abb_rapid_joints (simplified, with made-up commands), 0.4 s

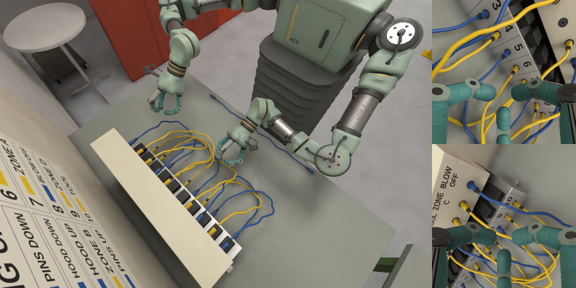R joints 76 48 -75 116 76 -97 -84, 593 -230 237, 65 0 -76, -76 0 -65, 21, tips 0 -19 132, 16 10 132, -16 9 132. L joints 57 18 -93 115 35 -119 -48, 542 20 122, 88 0 -47, 47 0 88, 23, tips 0 18 132, 16 -10 132, -18 -11 133. Torso joints 464. Base. Camera 761 253 839, -31 -36 -88, -71 70 -3
T_ROB_R: MoveAbsJ [76.2,48.4,-75.3,116.5,75.9,-97.0,-83.8], v10, fine, tool0;
T_ROB_R: g_MoveTo 21.4;
T_ROB_R: Set_thumb [0.0,-18.7,132.2];
T_ROB_R: Set_index [16.4,9.6,132.2];
T_ROB_R: Set_middle [-15.9,9.3,132.2];
T_ROB_L: MoveAbsJ [57.4,18.1,-93.1,114.6,34.6,-118.9,-47.5], v10, fine, tool0;
T_ROB_L: g_MoveTo 23.0;
T_ROB_L: Set_thumb [0.0,18.3,132.2];
T_ROB_L: Set_index [16.2,-9.7,132.1];
T_ROB_L: Set_middle [-18.1,-11.1,132.5];
Set_torso [464.0];
Set_base [0.0,0.0,0.0];

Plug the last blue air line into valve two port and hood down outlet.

T_ROB_R: MoveAbsJ [76.4,49.5,-75.5,118.1,77.0,-97.8,-83.0], v20, fine, tool0;
T_ROB_R: Set_thumb [0.0,-19.5,132.3];
T_ROB_R: Set_index [16.9,9.9,132.5];
T_ROB_R: Set_middle [-15.8,9.9,132.1];
T_ROB_L: MoveAbsJ [67.1,16.2,-106.6,116.8,41.8,-124.9,-30.6], v150, fine, tool0;
T_ROB_L: g_MoveTo 21.0;
T_ROB_L: Set_thumb [0.0,18.2,132.2];
T_ROB_L: Set_index [16.1,-9.6,132.0];
T_ROB_L: Set_middle [-16.2,-9.9,132.5];
